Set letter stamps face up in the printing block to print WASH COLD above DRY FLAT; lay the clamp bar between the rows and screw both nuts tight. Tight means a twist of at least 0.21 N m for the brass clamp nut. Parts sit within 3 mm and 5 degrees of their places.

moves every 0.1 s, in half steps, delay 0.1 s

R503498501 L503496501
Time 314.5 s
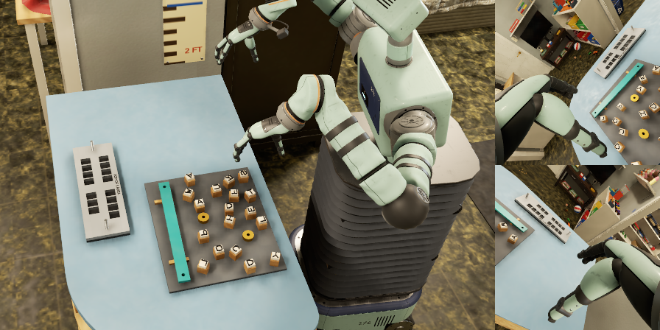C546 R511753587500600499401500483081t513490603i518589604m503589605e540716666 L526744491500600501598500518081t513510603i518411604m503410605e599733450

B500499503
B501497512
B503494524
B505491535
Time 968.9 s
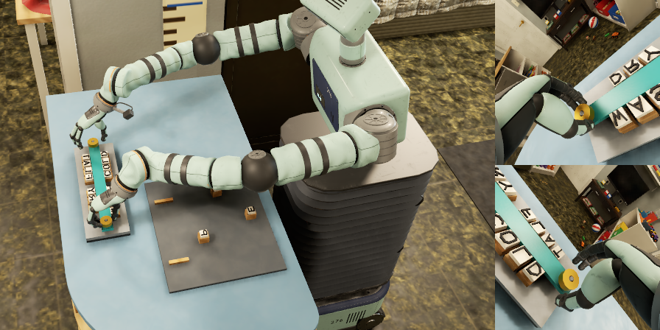C546 R413815563500600500410500456053t513506604i520571605m505572605e490771623 L435814493500600501589499545022t513479604i520445605m505444605e528753487

Lt501475491i497513496m499510496
Lt502468486i497516494m499513494
Lt503467486i497517494m499514494
Lt503466485i497519494m500516494
Lt503466485
hold
Li498519493
L506496500501504502500
L506496500501508502500
L504496501500510500500
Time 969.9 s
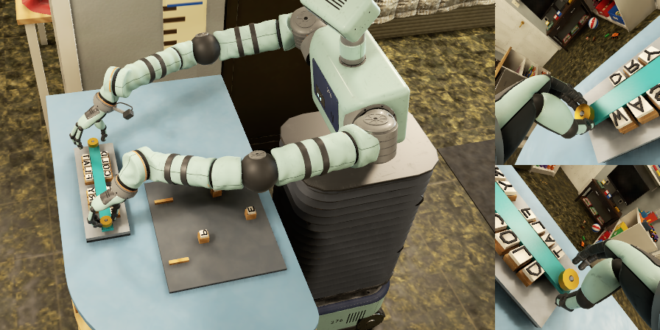C546 R413815563500600500410500456053t513506604i520571605m505572605e490771623 L435814493500600501590500544022t514479604i521445606m506445605e528753486

L505496503500510500500
L505496503500510500500
L504496501500508500500
L504496501500506500500
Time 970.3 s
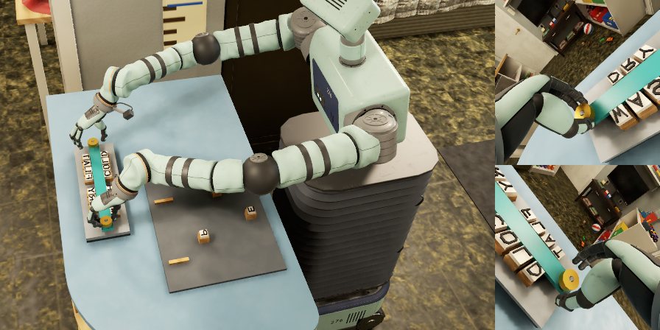C546 R413815563500600500410500456053t513506604i520571605m505572605e490771623 L435814493500600501593500538022t515479604i522445606m506445605e529753485

L505496503500506500500
hold
L505496503500504500500
L505496503500506500500
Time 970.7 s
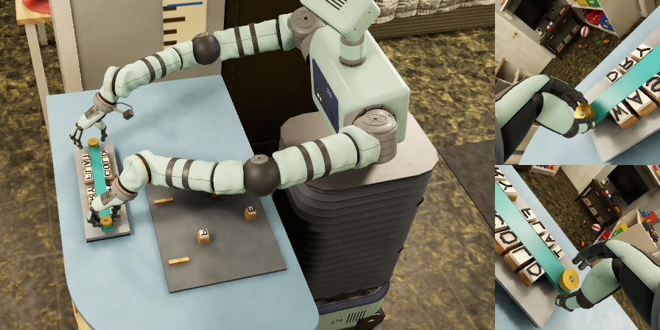C546 R413815563500600500410500456053t513506604i520571605m505572605e490771623 L435814493500600501594500535022t516479604i522445606m506445605e529754485

Lt499465484
L505496503500504500500
L503496503500504500500
L503496503500504500500t498466485
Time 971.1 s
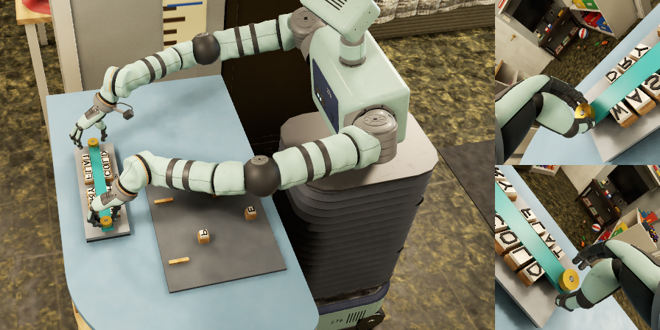C546 R413815563500600500410500456053t513506604i520571605m505572605e490771623 L435814493500600501595500532021t517479604i522445606m506445605e529754484

L505496503500504500500
L505496503500504500500
L503496503500506500500
hold
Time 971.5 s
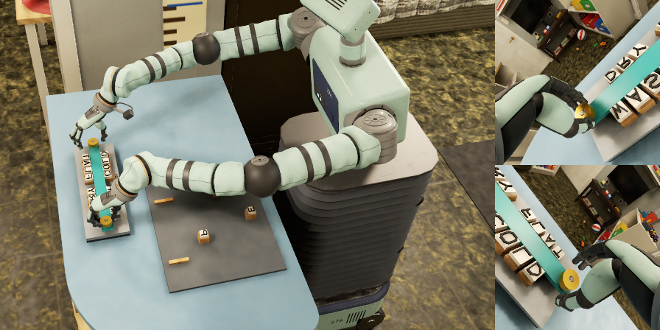C546 R413815563500600500410500456053t513506604i520571605m505572605e490771623 L435814493500600501595500531021t516479604i522445606m506445605e529754484

L505496503500504500500
L505496503500504500500
L505496503500504500500t497466485
L505496503500504500500
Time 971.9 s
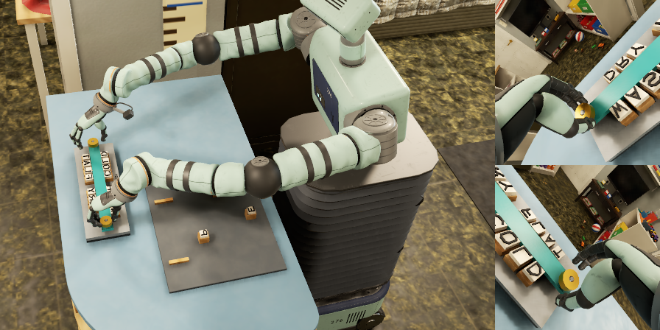C546 R413815563500600500410500456053t513506604i520571605m505572605e490771623 L435814493500600501596500528021t516479604i522445606m506445605e529754484

L505496503500506500500
hold
L505496503500498500500
hold
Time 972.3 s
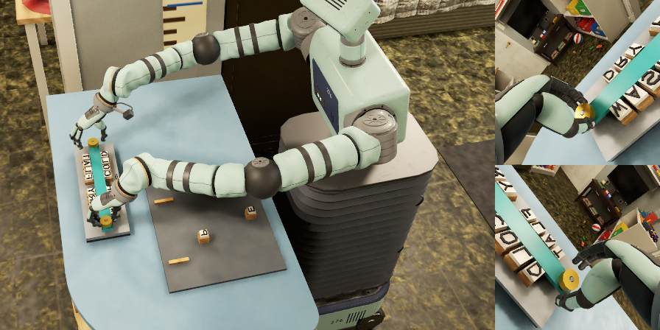C546 R413815563500600500410500456053t513506604i520571605m505572605e490771623 L435814493500600501597500526021t516479604i522445606m506445605e530754483

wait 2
Lt496466485m499514494
Lt498473490i496514495m499511495
Lt498490498i499505499m500504499
L504496501t500501500i500499500m501500500
Lt500501500i501499500m501499500
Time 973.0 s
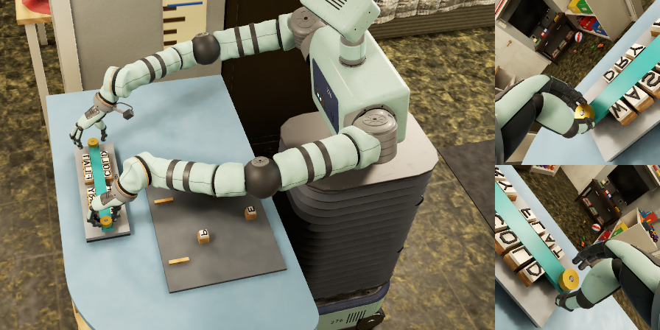C546 R413815563500600500410500456053t513506604i520571605m505572605e490771623 L435814493500600501596500528022t516479604i521444606m505445605e529754484

Lt500502500i500499500m501498500
Lt500502500i500498500m500498500
Lt499505499i500494499m500495499
Lt498509500i499489499m500489499
Lt497507500
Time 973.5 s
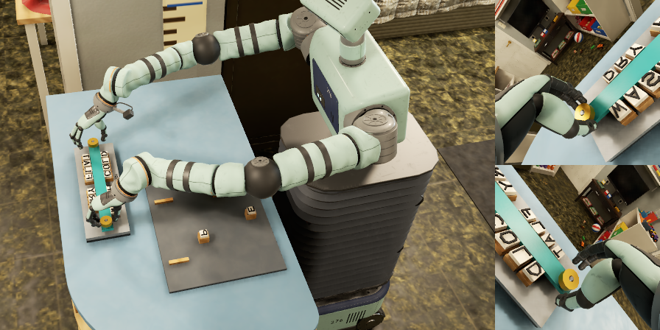C546 R413815563500600500410500456053t513506604i520571605m505572605e490771623 L435814493500600501596500527029t516483605i522441606m506441606e529754484

Lt497504500i499494500m500494500
hold
Li499500500
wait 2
R504488501 L504490501
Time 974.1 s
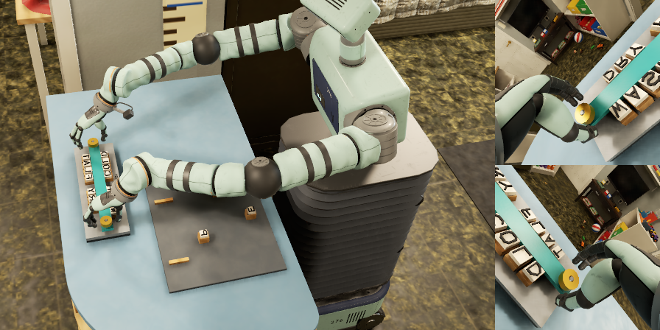C546 R413815563500600500410500456053t513506604i520571605m505572605e490771623 L435814493500600501596500527045t513489604i520432605m506432605e530754484

R504480501 L504482501
R504470501 L505474503
R505464503 L505468503
R506460505 L506462500
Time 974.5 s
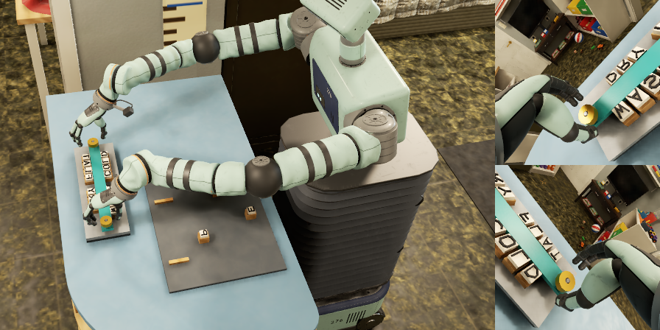C546 R413811562500600500410500456053t513506604i520571605m505572605e489770623 L435811493500600501596500527045t513489604i520432605m506432605e530753483

R508456504t500498500i500502500m500502500 L508460499t500503500i500497500m499497500
R512456511500502500500t500493500i500508500m500508500 L512460498t500508500i500492500m499491500
R517460520500504500500t500487500i500513500m500513500 L516462497t500513500i500487500m500486500
R523468526500504500500t500485499i500515499m500516500 L524468497t500517499i500483499m500483500
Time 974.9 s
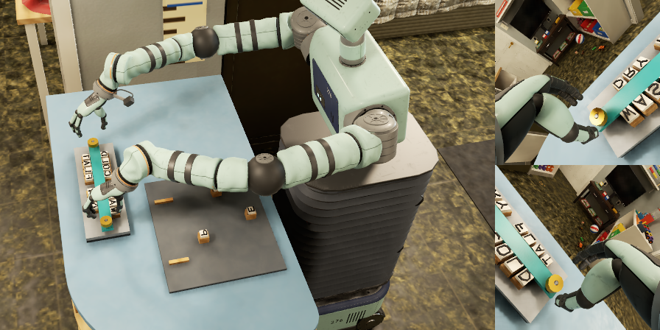C546 R414802564500600500410500457056t513505604i520574605m505574605e489767626 L436804492500600501596500527050t513492604i520429605m505430605e531748481

R527474531500504500500 L530470495t500515499i500487499m500485500
R529478531500504500500 L533474492i500491499m500491500
R529480531499504498500 L535478491
R529482531499504498500 L534478489
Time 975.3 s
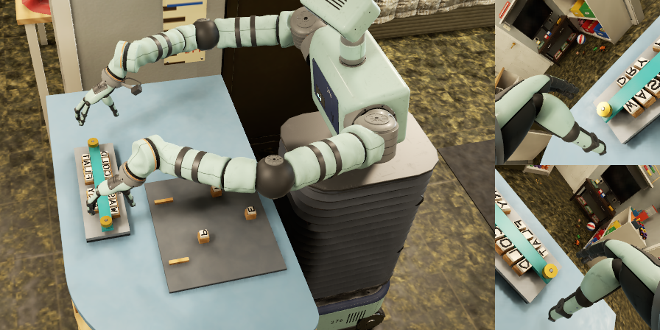C546 R419797570499600500408499460081t513490603i520589604m505589605e489767636 L442798491500600500596500527081t513510603i520412605m505411605e536744474

R529482533500504500500 L534478489
R529482533500504500500 L535480491e521482479
R527482533499504498500e505492534 L535480491
R524482530501504497500 L531480492
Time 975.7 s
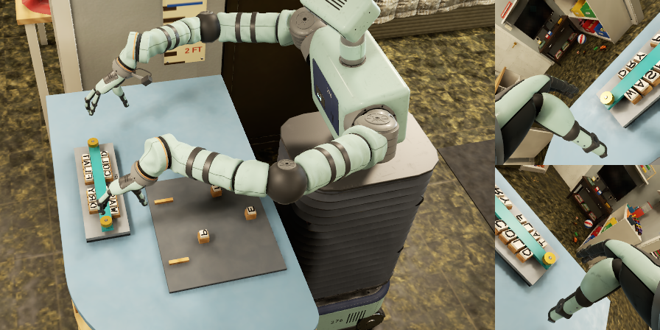C546 R425793577499600499407499463081t513490603i520589604m505589605e490767646 L449794489499600501596500527081t513511603i520412605m505411605e541739468

R525482526501504497500 L527480493
R521488521 L523488495
R513490515500502500500 L515492495
R507494508 L508494498
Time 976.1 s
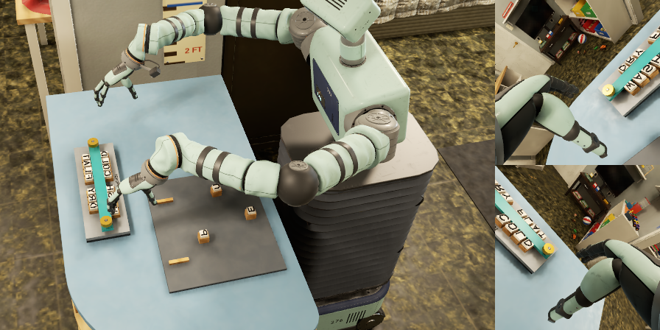C546 R430791583500600499406500465081t513490603i520589604m505589605e491765652 L455790487500600501596500527081t513511603i520412605m505411605e546736464

hold
hold
hold
hold
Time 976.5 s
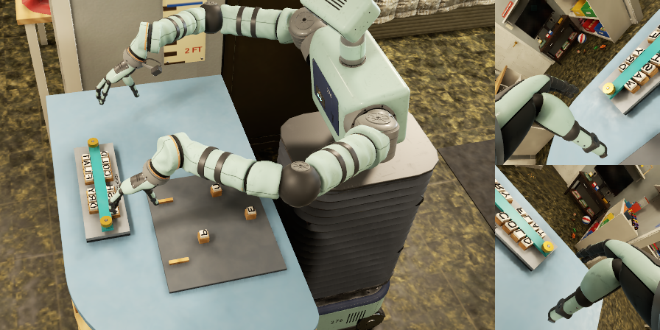C546 R430790584500600500406500466081t513490603i520589604m505589605e492765654 L456790487500600501596500527081t513511603i520412605m505411605e547736463

hold
hold
L502498499
hold
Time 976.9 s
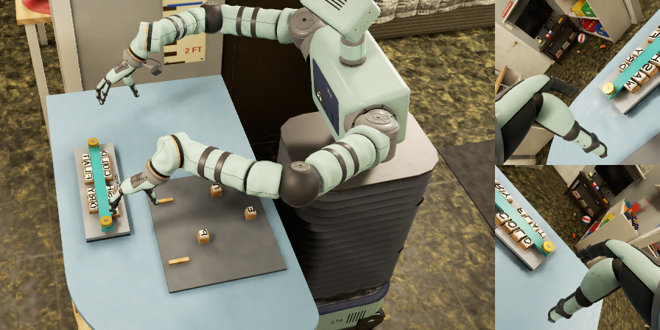C546 R430790584500600500406500466081t513490603i520589604m505589605e492765654 L456790487500600501596500527081t513511603i520412605m505411605e547736463

hold
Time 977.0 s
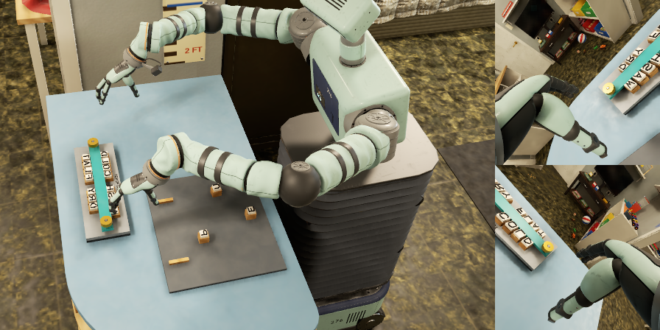C546 R430790584500600500406500466081t513490603i520589604m505589605e492765653 L456790486500600501596500527081t513511603i520412605m505411605e547736463

hold
hold
hold
hold
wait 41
done
